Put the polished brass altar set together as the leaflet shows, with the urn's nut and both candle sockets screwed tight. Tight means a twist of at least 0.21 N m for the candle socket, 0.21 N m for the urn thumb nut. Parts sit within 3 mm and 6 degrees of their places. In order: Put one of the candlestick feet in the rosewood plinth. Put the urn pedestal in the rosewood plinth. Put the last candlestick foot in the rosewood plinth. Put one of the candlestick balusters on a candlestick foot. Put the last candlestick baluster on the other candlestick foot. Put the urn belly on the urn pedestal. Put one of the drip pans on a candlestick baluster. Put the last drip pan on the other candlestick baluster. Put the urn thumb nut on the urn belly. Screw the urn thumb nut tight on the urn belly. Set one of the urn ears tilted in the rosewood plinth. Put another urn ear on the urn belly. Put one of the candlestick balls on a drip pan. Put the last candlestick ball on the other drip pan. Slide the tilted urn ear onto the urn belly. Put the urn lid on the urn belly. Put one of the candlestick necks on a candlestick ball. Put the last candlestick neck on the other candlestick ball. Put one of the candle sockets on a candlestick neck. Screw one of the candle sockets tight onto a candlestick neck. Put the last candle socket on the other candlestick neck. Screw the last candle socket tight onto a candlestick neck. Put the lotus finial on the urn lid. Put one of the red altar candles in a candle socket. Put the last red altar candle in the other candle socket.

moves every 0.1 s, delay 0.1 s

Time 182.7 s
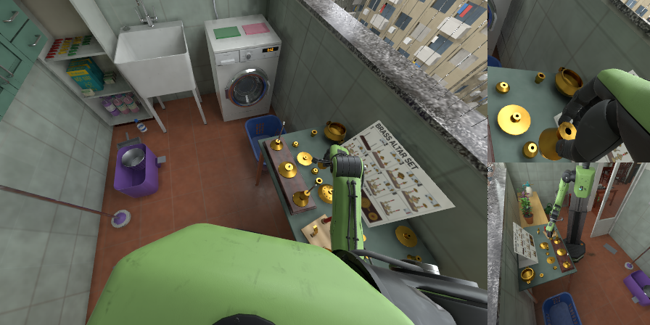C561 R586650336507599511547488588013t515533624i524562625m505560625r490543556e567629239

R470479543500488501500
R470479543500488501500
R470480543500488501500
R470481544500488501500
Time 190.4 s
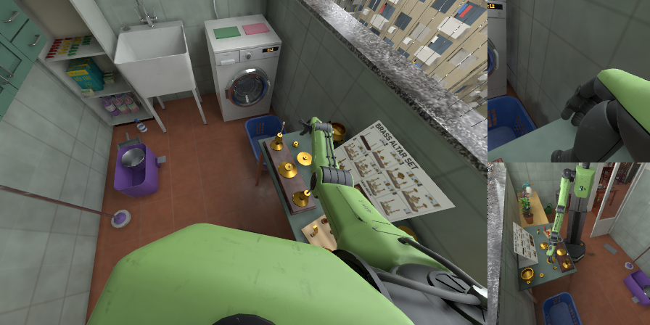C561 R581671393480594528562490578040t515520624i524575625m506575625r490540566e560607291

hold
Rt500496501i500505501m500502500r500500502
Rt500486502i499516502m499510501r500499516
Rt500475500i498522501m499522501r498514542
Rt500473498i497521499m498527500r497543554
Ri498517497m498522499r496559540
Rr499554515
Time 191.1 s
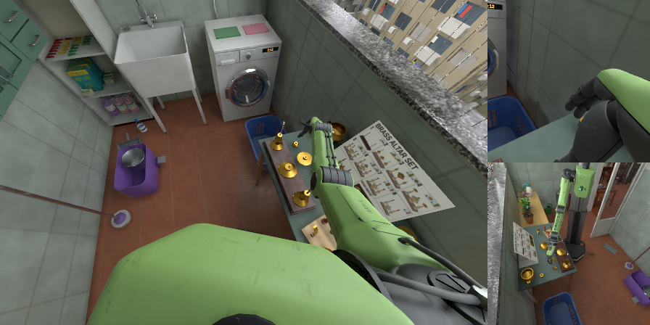C561 R581671393480594528562490578083t515498625i522596627m505595627r488551607e560607291

Rr501526501
Rr501514498
B500500501
Rr500504499 B500500508
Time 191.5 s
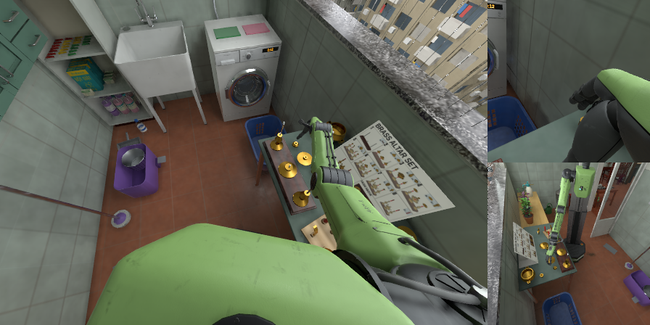C561 R581671393480594528562490578096t515488623i521606624m504606625r488603623e560607291

B500500518
B500500520
B501500513
B508500510
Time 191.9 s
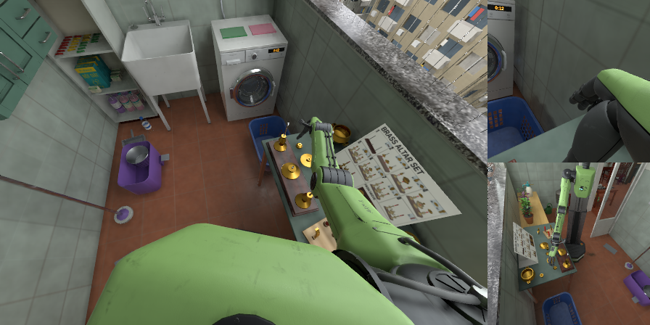C561 R581671393480594528562490578096t515488623i521606624m504607625r488607622e560607291

B521500517
R500501502 B536501529
R499504506 B548502541
B556502549
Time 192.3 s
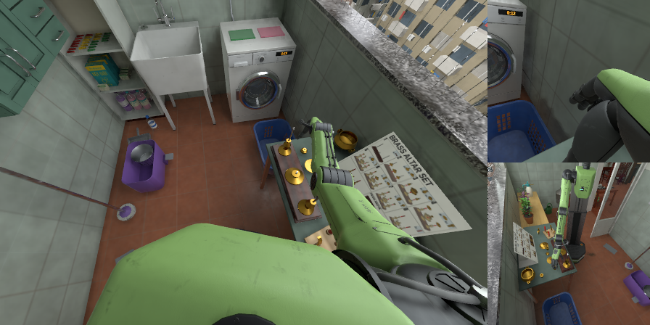C561 R581670394480594529562489578096t515488623i521606624m504607625r488607622e560607293

B562503552
B563503554
B561503553
B555503547
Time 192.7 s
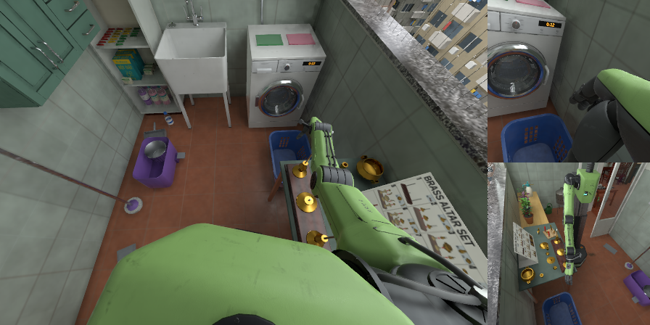C561 R580671393480594529562490578096t515488623i521606624m504607625r488607622e559606292

B547502539
B535501528
B521501516
R501497495
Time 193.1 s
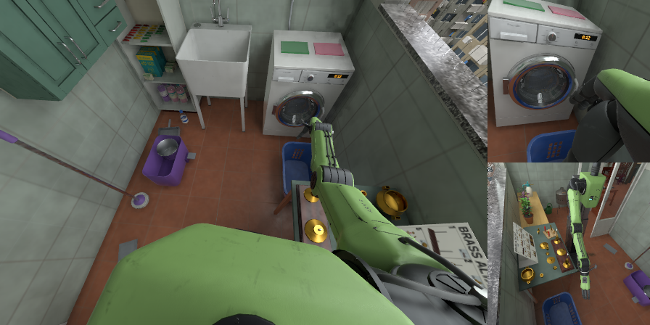C562 R581671392480594528562490578096t515488623i521606624m504607625r488607622e560606290

R501497496
hold
R499499500
hold
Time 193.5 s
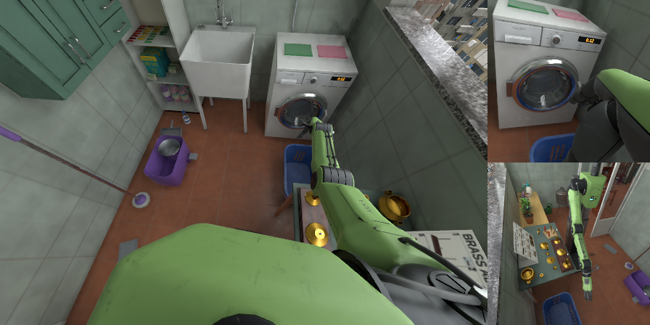C561 R581671393480594529562489578096t515488623i521606624m504607625r488607622e560606292

hold
hold
hold
R500500500
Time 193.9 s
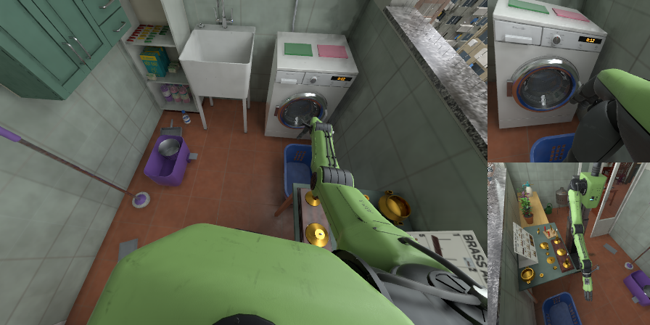C561 R581671393480594528562490578096t515488623i521606624m504607625r488607622e560606291

R500504500e500504500
R500509500e500510500
R500515500e500516499
R500519500e500520500
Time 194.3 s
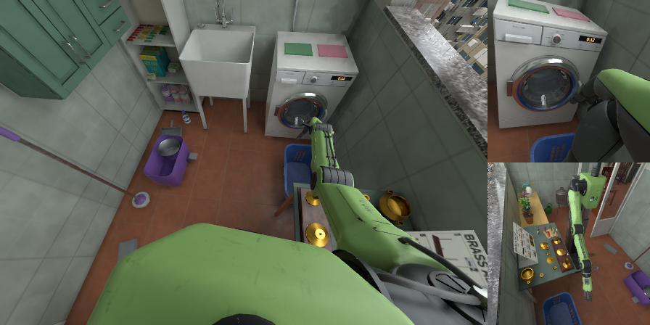C561 R581671392480594528562490578096t515488623i521606624m504607625r488607622e560606291

R500524500e500520502
R500526500e500518503
R500525501e500517503
R500522501e500520501
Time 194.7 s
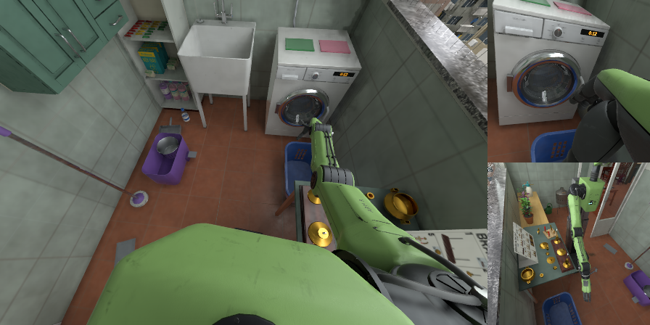C561 R581672393480594528562490578096t515488623i521606624m504607625r488607622e560606292

R500521500e500522500
R500522499e500522500
R500521500e500522499
R500520500e500523499
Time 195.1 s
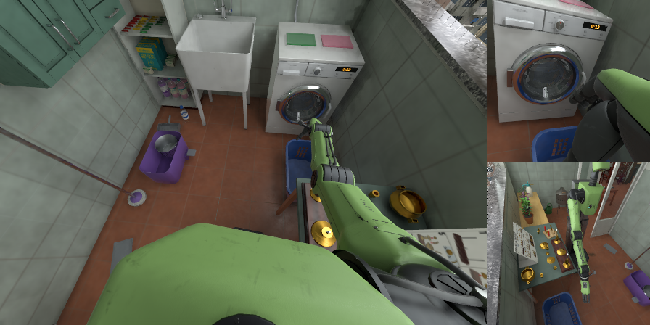C561 R581673393480594528562490578096t515488623i521606624m504607625r488607622e560605292

R500521500e500521500
R500521500e500520500
R500521500e500520501
R500520500e500521500
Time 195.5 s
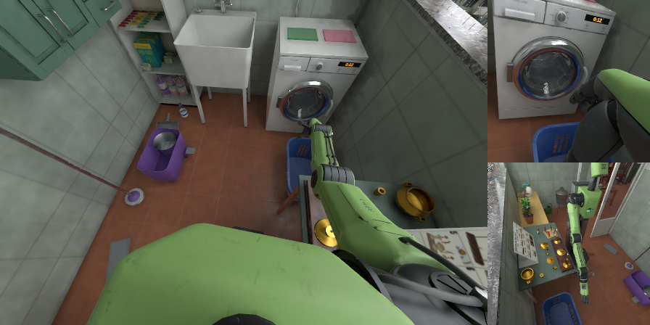C561 R581673393480594528562490578096t515488623i521606624m504607625r488607622e560605292

R500520500e500521500
R500520500e500521500
R500521500e500521500
R500521500e500522500
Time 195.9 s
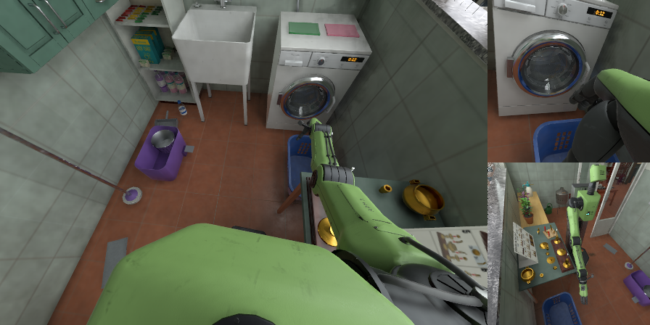C561 R581673393480594528562490578096t515488623i521606624m504607625r488607622e560605292

R500521500e500522500
R500521500e500522499
R500520500e500523499
R500518500e500524498
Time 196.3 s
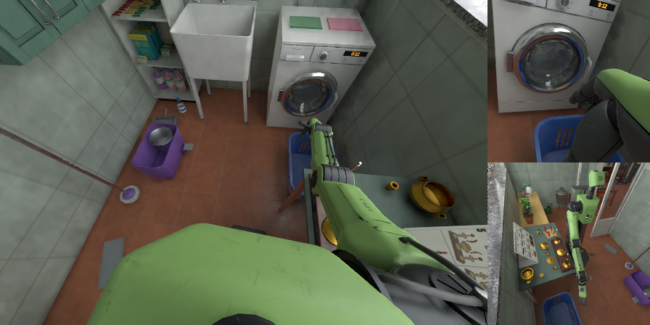C561 R581672393480594528562490578096t515488623i521606624m504607625r488607622e560605292

R500514500e500524497
R500508500e500515498
hold
hold
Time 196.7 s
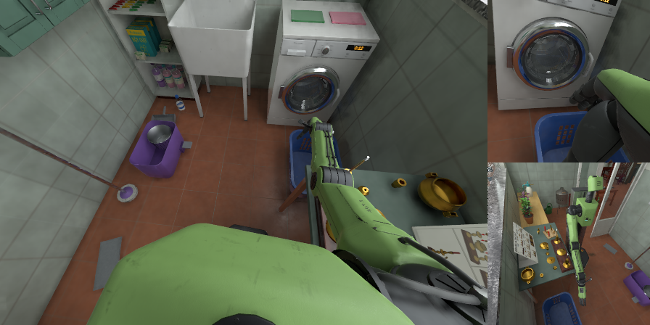C561 R581671393480594528562490578096t515488623i521606624m504607625r488607622e560607291

hold
hold
R502497500497501501500t500510501i500495501m500494500r500494500
R505492500494503503500t500517501i500488501m500488500r500488500
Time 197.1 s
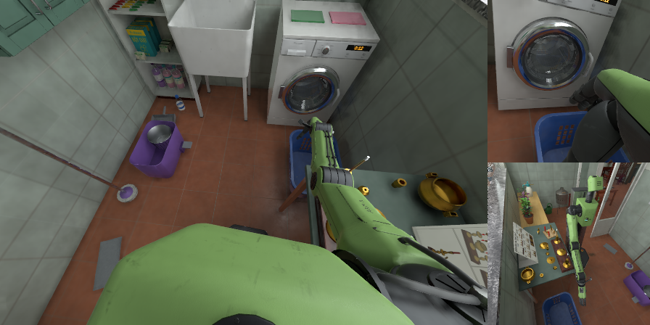C561 R581671393480594528562490578096t515488623i521606624m504607625r488607622e560606291

R507486499491505505500i500488501m500488500
R508483498488506506500t500513500i500488500m500488500r500489500
R510479496486506506500t500512500i500488500m500488500r500489500
R511476494485507506500t500507500i500488500m500488500r500489500
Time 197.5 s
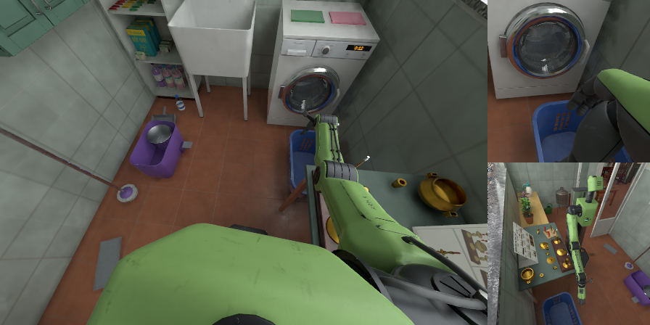C561 R583666392475595518567503574073t515505624i521593625m504594625r488594622e562602295

R513474491485508506500t500504500i500499500m501500500r500494500
R515472488485509506500t500508500i500499500m500500499r500495500
R519471484485509505500t500502500i500497500m500496500
R521471482485509505500t500504500i500495500m500496500r500496500
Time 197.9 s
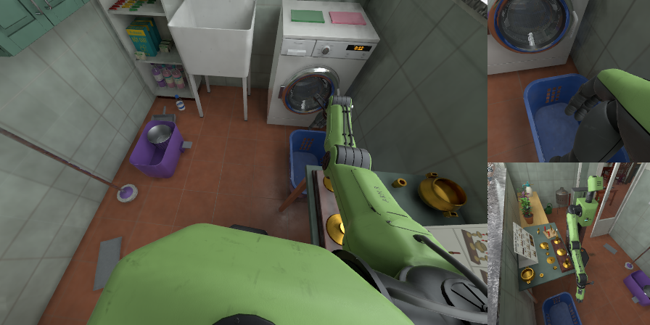C561 R588655388468595501574524563057t515514624i521585626m504587625r488584622e566592300

R527472477485510504500t501510499i500491500m500494500
R531474473486512504500t500499500i500499500m500499500
R535477470487512503500t500496500i500500499m500497500
R537480468489512502500i500502500m500499500
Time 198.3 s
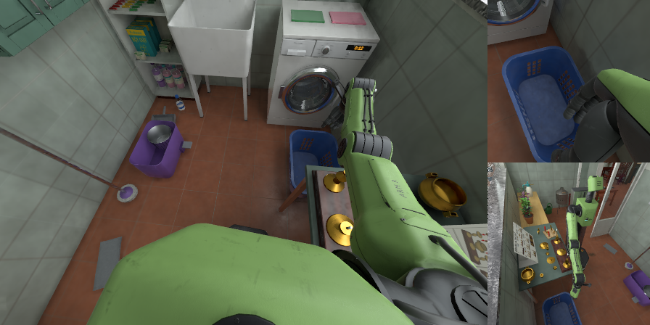C561 R599644378461591488580540545042t516521624i521577626m504581625r488580622e573583303

R538483465490512501500
R538485464491512500500
R538487463492512499500
R537489462493513498500
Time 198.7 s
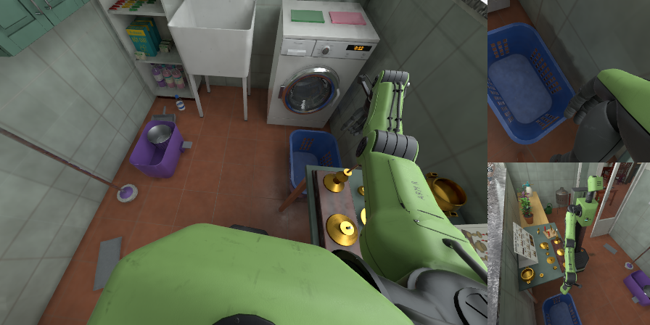C561 R614636364456588482585547523050t515514624i521579625m504580625r488580622e582580300

R536491462493513497500
R536491462494513497500
R536493461494513496500
R536493460495513495500
